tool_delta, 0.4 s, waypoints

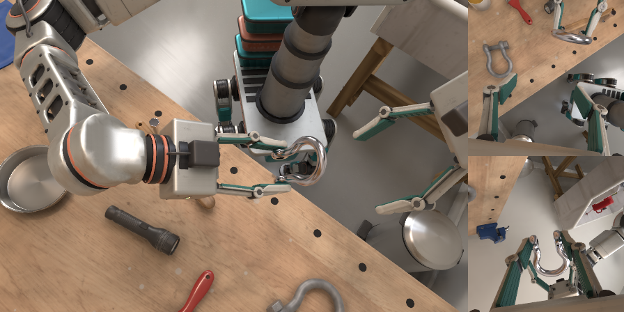R 116 461 186, 91 39 14, -7 -18 98, 56. L 255 413 169, -34 94 -5, -14 0 99, 104. Camera 715, 10 91 40, 99 -11 0

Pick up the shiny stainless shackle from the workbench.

R459470589500485478490 L500500500500500500500
